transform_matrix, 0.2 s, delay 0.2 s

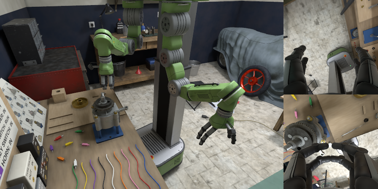R 419 93 219, -1 -1 -100, -51 -86 1, 6, tips 19 -12 131, 18 10 131, -18 5 130, -18 -7 130. L 114 573 70, 0 0 -100, 85 -53 0, 126, tips 18 74 147, 18 -74 147, -18 -74 147, -18 74 147. Base. Camera 693 832 645, -47 -71 -52, -83 55 -1
right matrix: 0.860 -0.509 -0.007 0.419 -0.510 -0.860 -0.007 0.093 -0.002 0.009 -1.000 0.219; gripper: 0.006; thumb: 0.019 -0.012 0.131; index: 0.018 0.010 0.131; middle: -0.018 0.005 0.130; ring: -0.018 -0.007 0.130
left matrix: 0.525 0.851 0.002 0.114 0.851 -0.525 0.004 0.573 0.004 0.000 -1.000 0.070; gripper: 0.126; thumb: 0.018 0.074 0.147; index: 0.018 -0.074 0.147; middle: -0.018 -0.074 0.147; ring: -0.018 0.074 0.147
base: 0.000 0.000 0.000

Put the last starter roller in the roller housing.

right matrix: 0.774 -0.633 -0.002 0.439 -0.633 -0.774 -0.002 0.180 0.000 0.002 -1.000 0.230; gripper: 0.000; thumb: 0.019 -0.003 0.125; index: 0.018 -0.004 0.122; middle: -0.018 -0.007 0.123; ring: -0.018 0.005 0.123
left matrix: 0.525 0.851 0.002 0.114 0.851 -0.525 0.004 0.573 0.005 0.000 -1.000 0.070
